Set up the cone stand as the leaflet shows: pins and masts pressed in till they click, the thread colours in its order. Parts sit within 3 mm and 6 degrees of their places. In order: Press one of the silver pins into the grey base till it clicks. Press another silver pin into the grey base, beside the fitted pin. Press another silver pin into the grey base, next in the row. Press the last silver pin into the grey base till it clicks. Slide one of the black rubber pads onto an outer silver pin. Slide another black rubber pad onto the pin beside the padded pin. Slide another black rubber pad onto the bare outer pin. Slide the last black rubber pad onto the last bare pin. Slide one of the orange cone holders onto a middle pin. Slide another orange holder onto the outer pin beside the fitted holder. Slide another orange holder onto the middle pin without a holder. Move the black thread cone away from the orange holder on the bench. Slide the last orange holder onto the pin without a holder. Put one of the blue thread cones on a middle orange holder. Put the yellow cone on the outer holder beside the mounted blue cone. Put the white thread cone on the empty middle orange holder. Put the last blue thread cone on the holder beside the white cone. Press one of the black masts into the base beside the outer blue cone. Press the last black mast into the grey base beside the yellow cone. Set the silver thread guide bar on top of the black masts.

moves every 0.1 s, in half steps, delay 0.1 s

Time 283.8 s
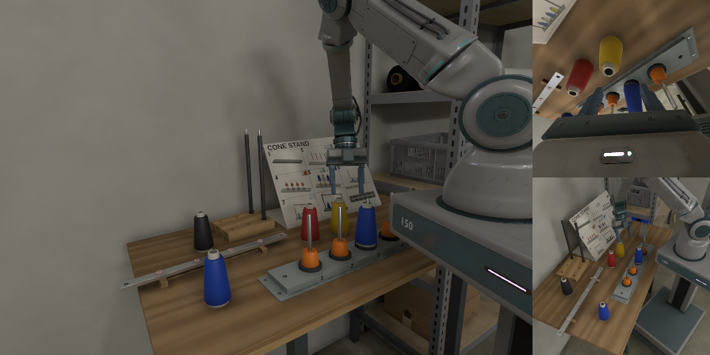C514 R557563456497595468600500492067e544443418

R486502535506492501500
R493502518
R496502505500498500500
hold
hold
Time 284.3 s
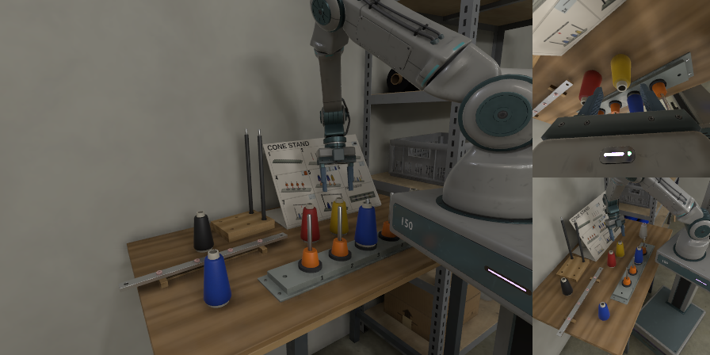C514 R553564465500596471600500499067e542447420

hold
R499508496
R500518490
R502530486
R501538484
R501544484
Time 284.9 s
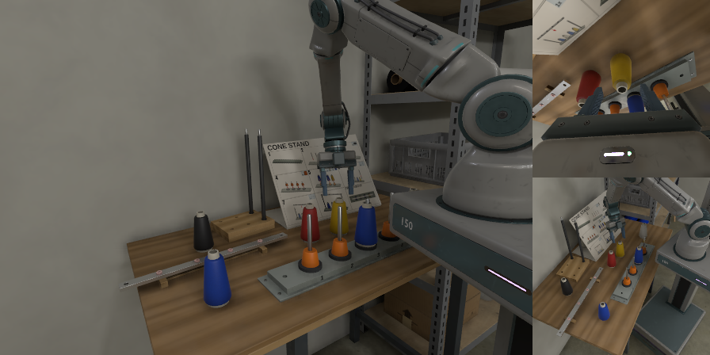C514 R553568463500596471600500499067e542448421

R499544486
R502536489
R500524493
R500512497
hold
